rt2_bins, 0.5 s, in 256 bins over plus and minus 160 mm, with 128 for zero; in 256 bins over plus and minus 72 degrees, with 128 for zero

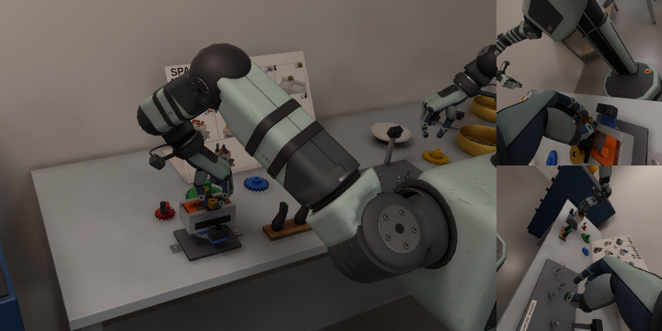R 431 -281 1018, 0 -1 -100, 42 91 -1, 10, tips 12 23 104, 12 56 105, 5 37 62, -8 34 55. L 473 260 940, 1 -1 -100, 53 85 0, 12, tips 18 -25 104, 20 -51 105, 4 -47 105, -9 -34 49. Base. Camera -292 611 1520, 75 -42 -51, -46 -89 6

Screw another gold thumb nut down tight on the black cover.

0 128 128 128 128 128 128 223 128 128 128 128 128 128 128 128 128 128 128 128 128 127 128 128 128 119 255 125 129 129 128 128 128 128 127 128 128 127 126 128 128 128
